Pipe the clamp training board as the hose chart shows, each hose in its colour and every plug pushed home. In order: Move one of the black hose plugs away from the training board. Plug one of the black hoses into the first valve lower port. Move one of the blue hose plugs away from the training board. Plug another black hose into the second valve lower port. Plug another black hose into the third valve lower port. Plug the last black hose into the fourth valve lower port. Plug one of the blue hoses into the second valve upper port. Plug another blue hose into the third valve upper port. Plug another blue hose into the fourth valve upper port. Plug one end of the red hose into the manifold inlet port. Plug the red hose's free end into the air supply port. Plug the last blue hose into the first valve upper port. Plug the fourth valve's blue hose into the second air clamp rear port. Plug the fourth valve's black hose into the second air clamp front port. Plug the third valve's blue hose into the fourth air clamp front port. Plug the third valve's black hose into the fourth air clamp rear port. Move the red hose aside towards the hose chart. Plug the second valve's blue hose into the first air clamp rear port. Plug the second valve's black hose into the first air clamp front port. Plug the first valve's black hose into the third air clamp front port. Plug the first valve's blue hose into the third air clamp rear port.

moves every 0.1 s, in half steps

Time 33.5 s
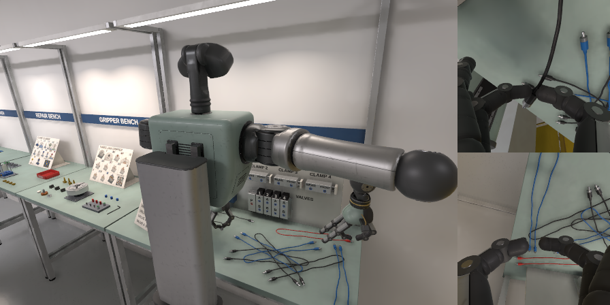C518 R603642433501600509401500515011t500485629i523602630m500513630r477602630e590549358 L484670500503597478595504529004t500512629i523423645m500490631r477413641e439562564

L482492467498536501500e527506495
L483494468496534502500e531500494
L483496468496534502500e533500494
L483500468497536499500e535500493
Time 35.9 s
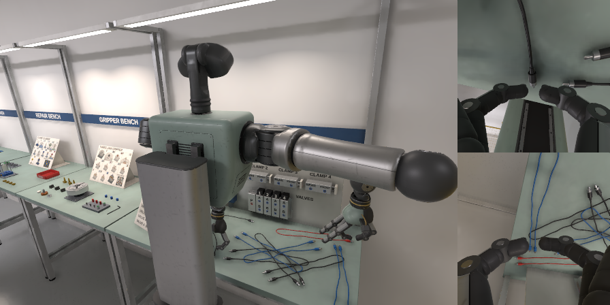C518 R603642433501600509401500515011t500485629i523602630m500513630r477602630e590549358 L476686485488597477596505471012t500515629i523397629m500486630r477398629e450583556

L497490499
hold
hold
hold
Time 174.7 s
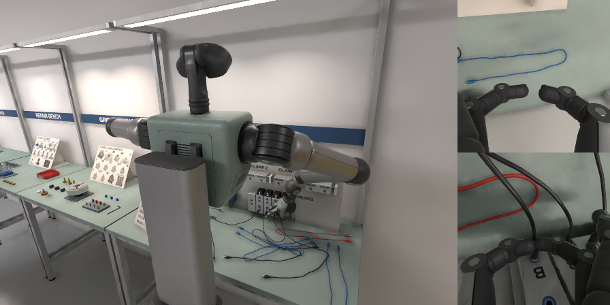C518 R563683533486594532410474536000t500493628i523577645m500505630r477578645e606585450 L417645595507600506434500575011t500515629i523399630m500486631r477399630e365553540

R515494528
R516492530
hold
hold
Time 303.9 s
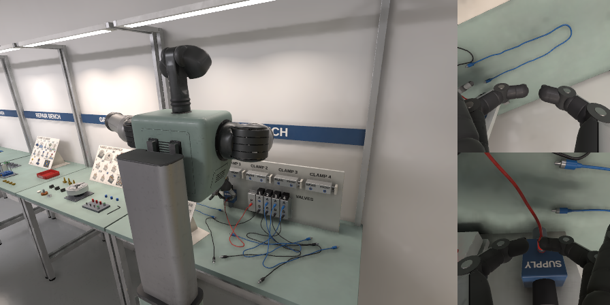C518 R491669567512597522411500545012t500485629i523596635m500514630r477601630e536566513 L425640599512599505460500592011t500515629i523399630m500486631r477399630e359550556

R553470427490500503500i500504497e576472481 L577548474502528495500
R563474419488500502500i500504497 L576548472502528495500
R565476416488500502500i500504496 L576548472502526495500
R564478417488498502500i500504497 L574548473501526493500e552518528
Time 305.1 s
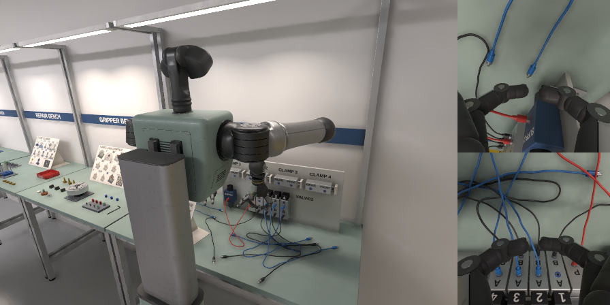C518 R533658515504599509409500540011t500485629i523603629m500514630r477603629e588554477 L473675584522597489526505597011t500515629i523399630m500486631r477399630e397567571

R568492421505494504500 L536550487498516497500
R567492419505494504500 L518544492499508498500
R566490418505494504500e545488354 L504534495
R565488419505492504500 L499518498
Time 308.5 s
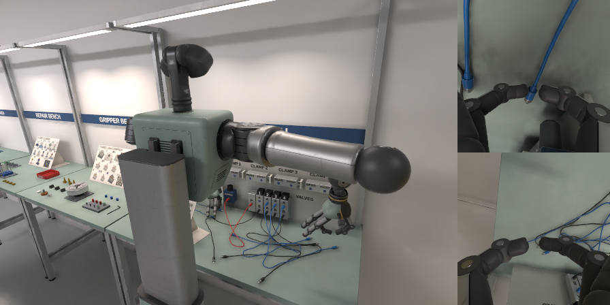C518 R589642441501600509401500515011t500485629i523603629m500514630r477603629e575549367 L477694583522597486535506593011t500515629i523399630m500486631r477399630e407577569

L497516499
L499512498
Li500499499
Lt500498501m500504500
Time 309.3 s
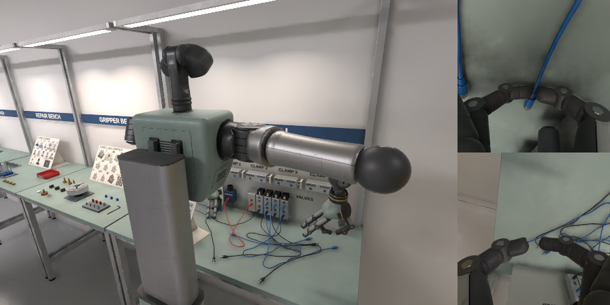C518 R589642441501600509401500515011t500485629i523603629m500514630r477603629e575549367 L477695583522597486535506593002t500511627i523397629m500491630r477399630e408578569

Lt500498502m500504501
Lt500497501m500505500
Lt500497501m500505500
Lt500497501m500505500
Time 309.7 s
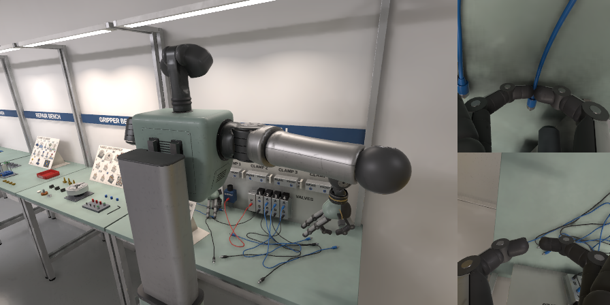C518 R589642441501600509401500515011t500485629i523603629m500514630r477603629e575549367 L477695583522597486535505593000t500509628i523397629m500493631r477399630e408578569

Lt500498499i500501501m500507496r500500499
Lt500493496i500504504m500514491r500503502
Lt500489493i500507506m500520486r500506505
Li500508507r500506505
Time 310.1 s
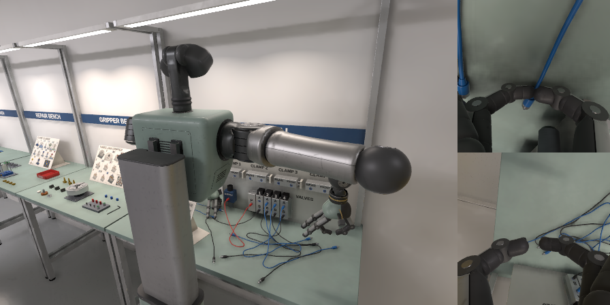C518 R589642441501600509401500515011t500485629i523603629m500514630r477603629e575549367 L477695583522597486535506593000t500508627i523397629m500496629r477403634e408578569

Lm500517488r500506505
Li500508506r500507505
L497506499503500498500i500509507m500517488
Li500508506r500507505
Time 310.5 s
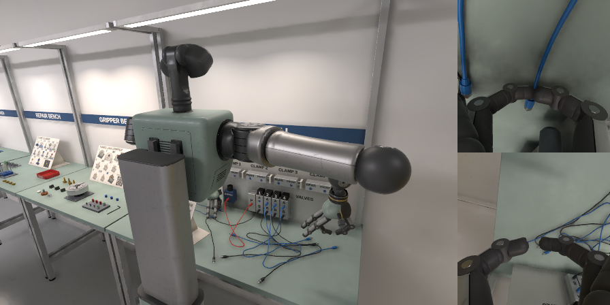C518 R589642441501600509401500515011t500485629i523603629m500514630r477603629e575549367 L477695583521596484535507593000t500507627i523400631m500496629r477405635e409579569

Li500506505
L497500499t500490494
L495488496
L493470492i500506505m500518487
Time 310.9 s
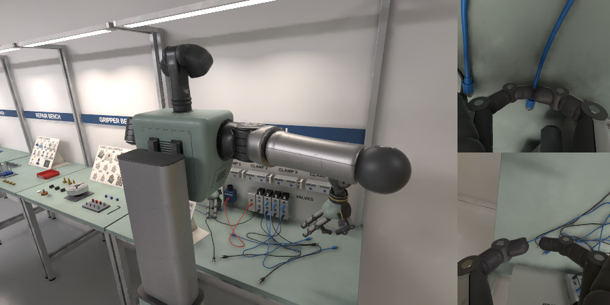C518 R589642441501600509401500515011t500485629i523603629m500514630r477603629e575549367 L477694582521596485535507593000t500507627i523402633m500496630r477408638e408578569

L491454489i500506505r500504503e471468509
L486438483499492498500t500493497i500507505m500513492r500503502e462460510
L478428476496482497500t500496498i500506504m500508495
L475432475495474498500t500495498m500509494r500501500
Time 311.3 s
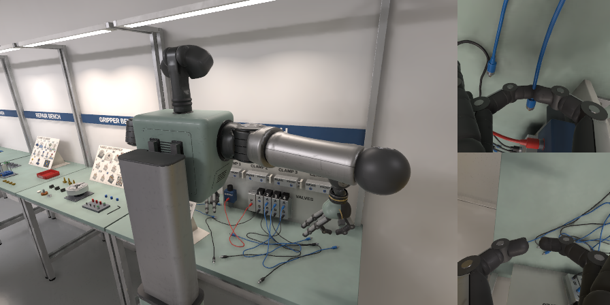C518 R589642441501600509401500515011t500485629i523603629m500514630r477603629e575549366 L474682579524596486529506595000t500508628i523410639m500496630r477412641e398570570

L474446473493470499500t500494497i500504502m500512493
L486460471493468499500t500493496i500504502m500514491r500501500
R497500499 L501466465493468499500t500496498i500504502m500509494r500504502
L520472462493468499500t500495497i500505503m500510493r500506503
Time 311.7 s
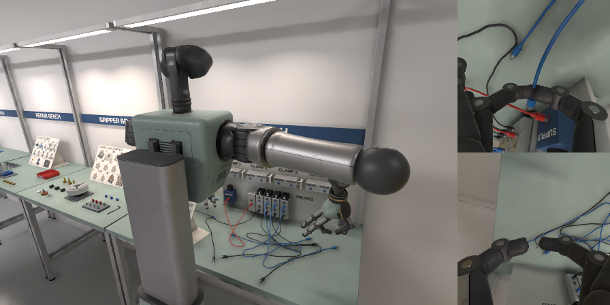C518 R589642441501600509401500515011t500485629i523603629m500514630r477603629e575549367 L471672572527595488506511599000t500508628i523415642m500496631r477414641e388567569

L536478457494468501500t500493496i500505502m500512492
L550482454495468503500t500495497i500504502m500510493r500505502
L559482454497468502500t500493496m500512492
L563486453497470504500t500492496i500503501m500514491r500503501e556510510
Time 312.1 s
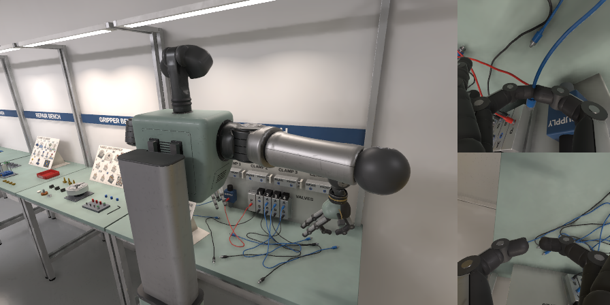C518 R589642441501600509401500515011t500485629i523603629m500514630r477603629e575549367 L482668563529595491481515597000t500508628i523420644m500496631r477421644e393569570

L566488454497470504500t500491495m500516489e569510510
L569490455497470502500t500490494m500517487e567514506
L567492456496470500500t500489493m500519486e567516502
L566492461496468497500
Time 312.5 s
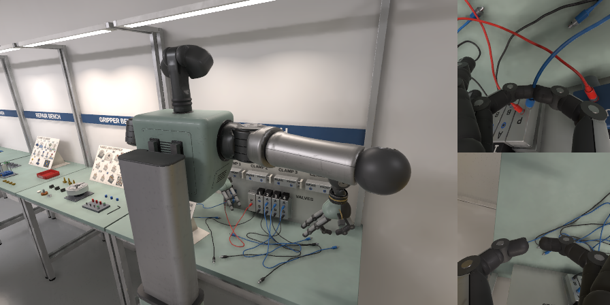C518 R589642441501600509401500515011t500485629i523603629m500514630r477603629e575549367 L497666553529596494459518590000t500507628i523423645m500495631r477422645e407572571

L566492466496468497500
L563494470496468497500
L562496472497468495500t500491494m500517488
L563498474497468495500t500492495m500515489r500501500
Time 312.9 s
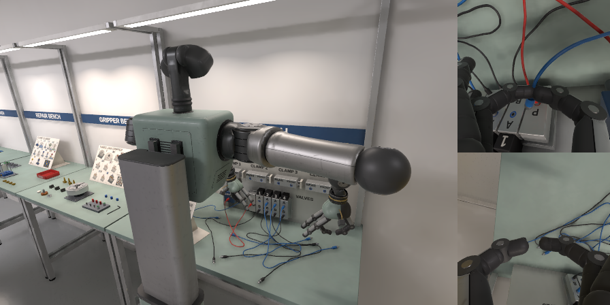C518 R589642441501600509401500515011t500485629i523603629m500514630r477603629e575549367 L512665546532595499439521576000t500507628i523423645m500495631r477422645e421577569

L563500477497466495500t500491494m500517488
L557502480499470494500t500492495m500515489e558514484
L552504487500474496500t500493496i500501500m500513491
L538510499500482496500t500494497m500511493
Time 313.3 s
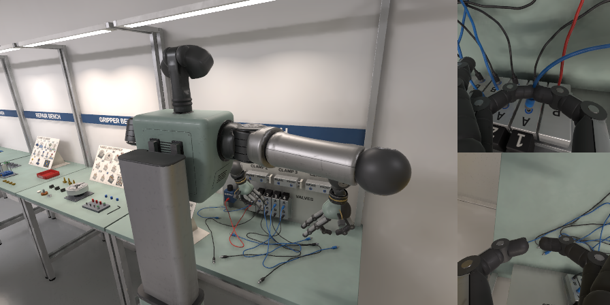C518 R589642441501600509401500515011t500485629i523603629m500514630r477603629e575550367 L525665542534594505424525560000t500507628i523423645m500495631r477423645e433580566

L521516509501492497500t500495498m500510494
L509514511i500499500
hold
L497500499499500498500t500495497r500499500
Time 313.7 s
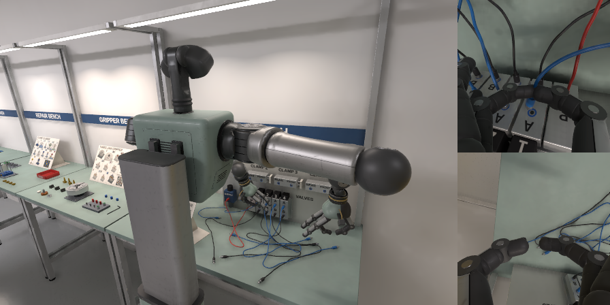C518 R589642441501600509401500515011t500485629i523603629m500514630r477603629e575549367 L529668544535593506422525557000t500507628i523422645m500495631r477423645e435582564

hold
hold
L498498501
L496498509
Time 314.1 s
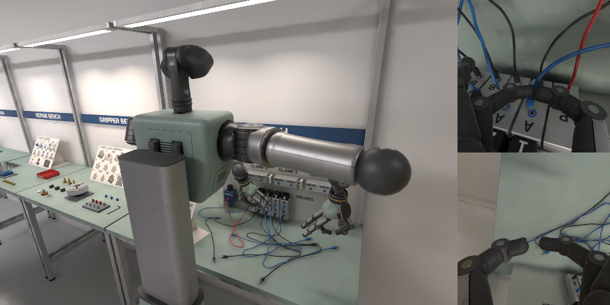C518 R589642441501600509401500515011t500485629i523603629m500514630r477603629e575549367 L529668544535593506422526557000t500507628i523422645m500495631r477422645e435582564

L494498517
L498502517
L503504514
L507504512
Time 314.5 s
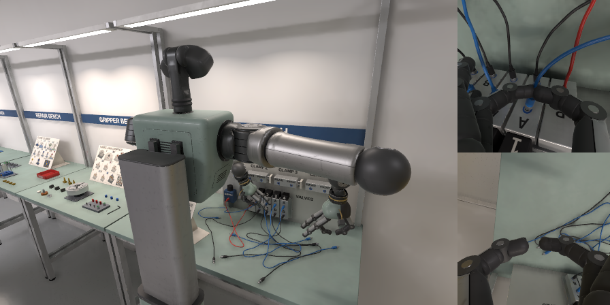C518 R589642441501600509401500515011t500485629i523603629m500514630r477603629e575549367 L529669548535593506422526557000t500507628i523422645m500495631r477422645e435582565

L507500512
L506496510t500494496m500512492
L505496509502498499500t500492496m500514491
L504496507t500491495m500515489
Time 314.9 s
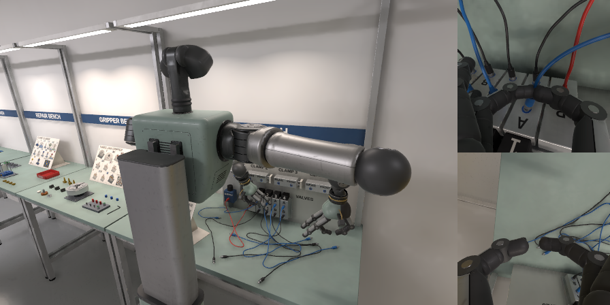C518 R589642441501600509401500515011t500485629i523603629m500514630r477603629e575549367 L529669549535593506422526557000t500507628i523422645m500495631r477422645e435582564

Lt500490494m500517488
Lt500489493m500519486
Lm500519485
L501496502
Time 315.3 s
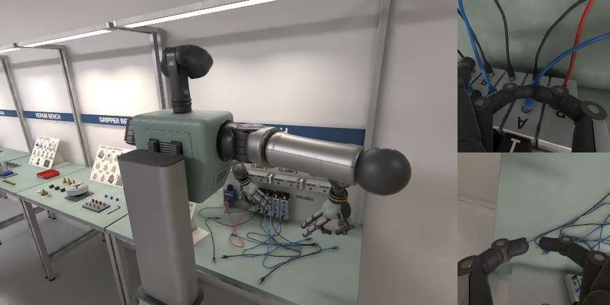C518 R589642441501600509401500515011t500485629i523603629m500514630r477603629e575550367 L529669549535593506422526557000t500507628i523422645m500495631r477422645e435582564

L499494498
L497494495
L496494493
L492496490
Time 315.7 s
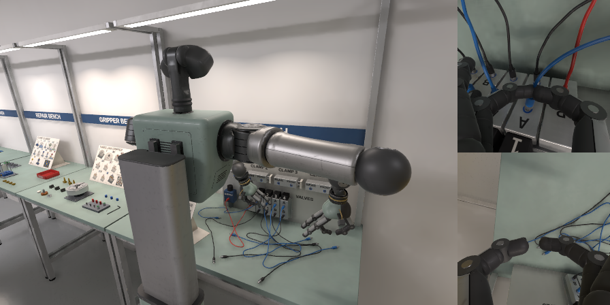C518 R589642441501600509401500515011t500485629i523603629m500514630r477603629e575549367 L529669548535593506422526557000t500507628i523422645m500495631r477422645e435582565

L491496489t500491494m500517488
L492496490t500494497i500502501m500511493r500502501
Lt500495497m500510493
Li500501500m500510493r500501500
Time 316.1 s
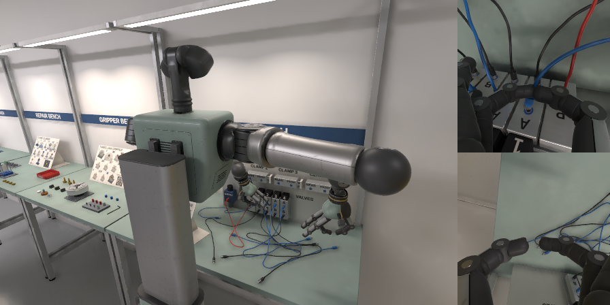C518 R589642441501600509401500515011t500485629i523603629m500514630r477603629e575549367 L528668546535593506422526557000t500507628i523424646m500495632r477423645e434582565

L497500499i500499500
Lr500499500
hold
hold
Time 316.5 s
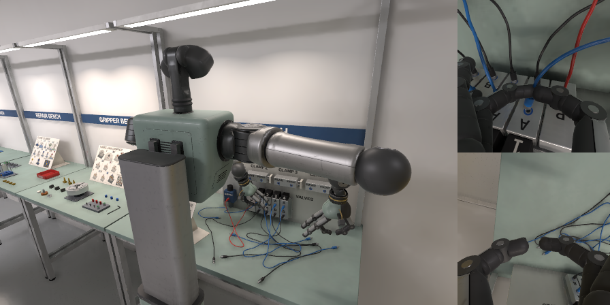C518 R589642441501600509401500515011t500485629i523603629m500514630r477603629e575549367 L528669546535593506422526557000t500507628i523422646m500495632r477423645e434582565

L496498500
L493498504
L495500507
L501502511
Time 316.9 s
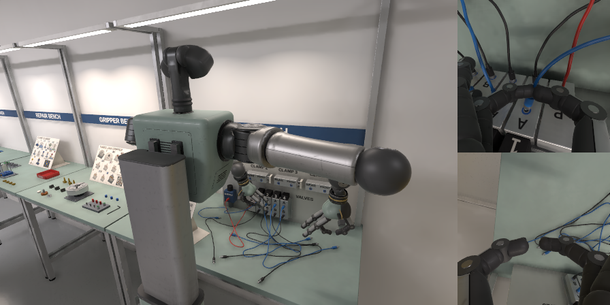C518 R589642441501600509401500515011t500485629i523603629m500514630r477603629e575549367 L528669547535593506422526557000t500507628i523422646m500495632r477423645e434582565

L506502510i500500499
L507500512
L504498511500500500500m500511493
Lt500493496m500513491
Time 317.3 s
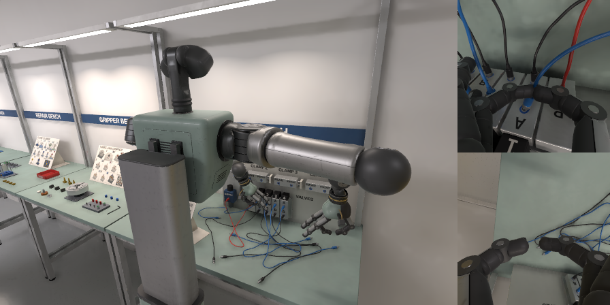C518 R589642441501600509401500515011t500485629i523603629m500514630r477603629e575549367 L529670549535594506422526557000t500508628i523423645m500495632r477423645e434582564

L503496505t500492495m500515489
Lt500491494m500516488
Lt500489493m500519486
L507494501m500520485
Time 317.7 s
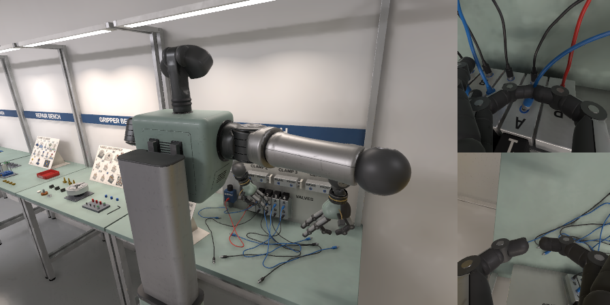C518 R589642441501600509401500515011t500485629i523603629m500514630r477603629e575549367 L529670549535593506422526557000t500507628i523423645m500495631r477423645e435582564

L512492498
L516490496
L516490496
L513492502
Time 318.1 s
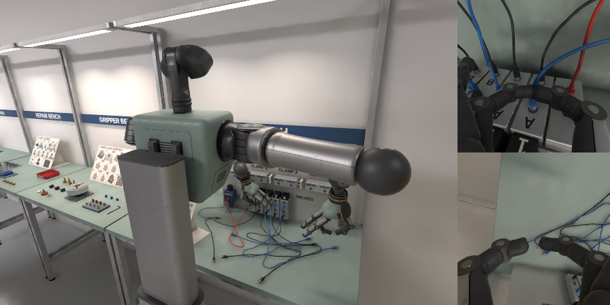C518 R589642441501600509401500515011t500485629i523603629m500514630r477603629e575549367 L532668547535593506422526557000t500508628i523422645m500495631r477423645e437582564

L509496509t500488492
L509496516
L511496524
L514496529
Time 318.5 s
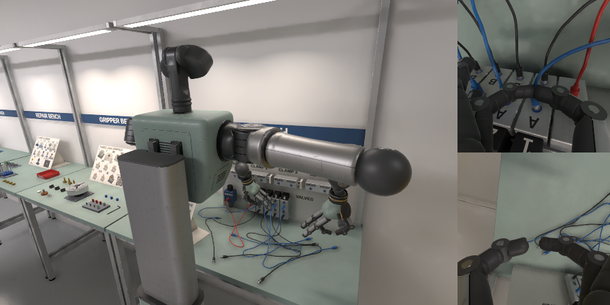C518 R589642441501600509401500515011t500485629i523603629m500514630r477603629e575550367 L533668547535594505422526557000t500508629i523422645m500495631r477423645e439582563

L515496535e512488500
L517494539
L519494542
hold
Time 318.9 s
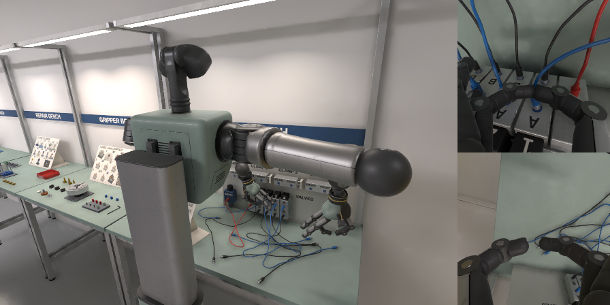C518 R588642440501600510401500515011t500485629i523603629m500514630r477603629e575549367 L533668548535594505422525557000t500508629i523422645m500495631r477423645e439581563

hold
L518496533
hold
hold
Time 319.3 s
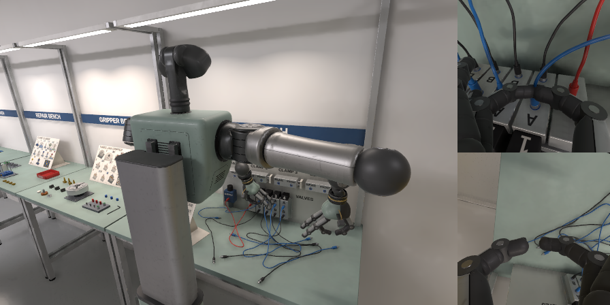C518 R588642440501600509401500515011t500485629i523603629m500514630r477603629e575549367 L533668549535594505422526557000t500508628i523422645m500495631r477423645e439581563

R502504512500504500500 L511496519
R503508521500508500500 L498494501
R500514530500512500500 L494496497t500490493i500496499m500516488r500496498
R499518535503518501500 L495498498t500498497i500489494m500505494r500486492
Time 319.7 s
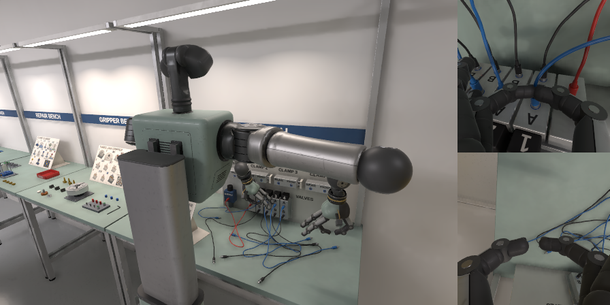C518 R589643443502600509402500519011t500485629i523603629m500514630r477603629e578550370 L533668548535593506422526557000t500508629i523422645m500495631r477423645e438581564

R495522541504524500500 L494488497t500505500i500482490m500494499r500480488
R495528549503528498500 L488476495t500506500i500483489m500492500r500485491
R496532555505532497500 L476470497t500506500i500487491m500492500r500488491
R498536558506532499500 L461470503t500504500i500491493m500495500r500492493
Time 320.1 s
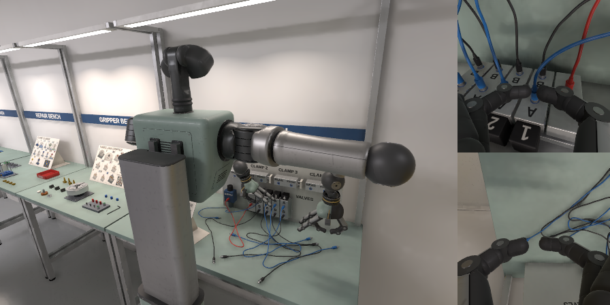C518 R589650455504599512409499541011t500485629i523603629m500514630r477603629e586551379 L530664548535593506422526557008t500513629i523403634m500488631r477403634e435580565

R500538557506532499500 L440470515501502502500t500502500m500498500r500494495
R503538555506534499500 L419474527502504503500e437472523
R502540554505534497500 L410480532501504506500
R503540555505532497500 L407484535
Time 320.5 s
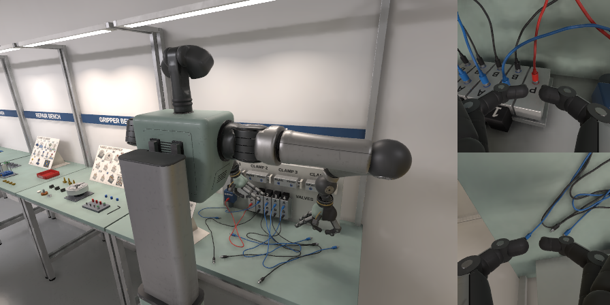C518 R590658466508599514420498560011t500485629i523603629m500514630r477603629e594554394 L517659552534594507422524558011t500515629i523397629m500486630r477397629e421575570

R501542556505532497500 L408488537500502504500
R501542556507532496500 L408488537501504506500
R499540556505532497500 L411486538501504506500
R495538557505532497500e518520586 L409486539501504506500e423472497
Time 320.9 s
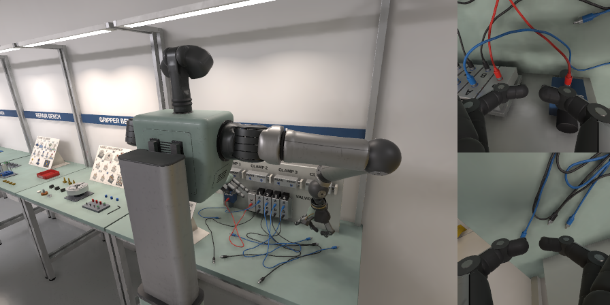C518 R592669481514598514440497580011t500485629i523603629m500514630r477603629e599558410 L495656561530595507423520560012t500515629i523397629m500486630r477397629e403571571

R492534559505532497500 L408486540501506506500e425470493
R488530561504532495500 L409486539499506507500
R485532563503532496500 L408484537499506510500
R483532564503532496500 L409482539499506510500
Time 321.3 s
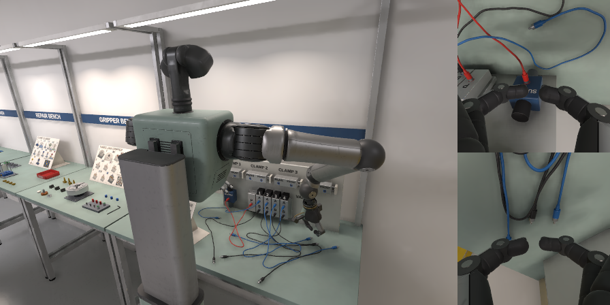C518 R590677495520597513462496592011t500485629i523603629m500514630r477603629e601564430 L475653570525597506425515564012t500515629i523397629m500486630r477397629e386565569

R485530559503530496500 L411482538499506510500
R485530547503524496500 L411482538499508510500
R490530531503516498500 L412482539499508510500
R495530512502508499500e491516533 L409482539499506510500
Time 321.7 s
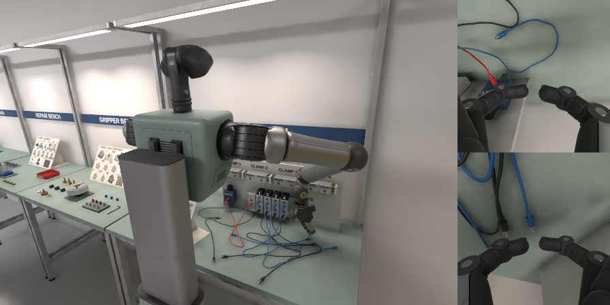C518 R587684506524597510479495598011t500485629i523603629m500514630r477603629e598571444 L455650579518598504428511568012t500515629i523397629m500486630r477397629e373560564

R499520503 L410482536499506510500e460474481
L411484538501508511500
L412486539501508511500
R499498498 L413490537502506508500
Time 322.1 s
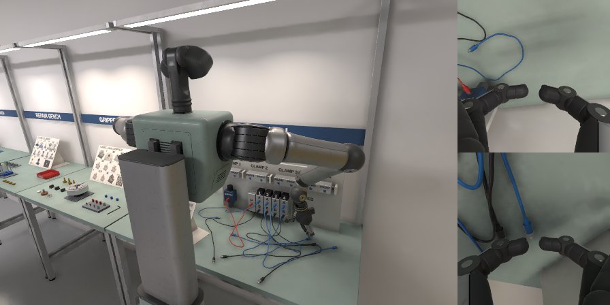C518 R587687506524597510480495598011t500485629i523603629m500514630r477603629e598572446 L435647588511599503431505572012t500515629i523397629m500486630r477397629e363556559

L418492534504506507500
L429494528503506505500
L445494521502504504500
L460496515502502504500
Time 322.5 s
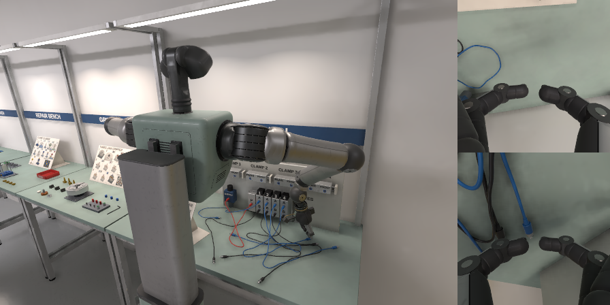C518 R587687506524597510480494598011t500485629i523603629m500514630r477603629e598572446 L420646595508600505434502575012t500515629i523397629m500486630r477397629e355554553

L479496507
L492498502501500502500
hold
L501498497
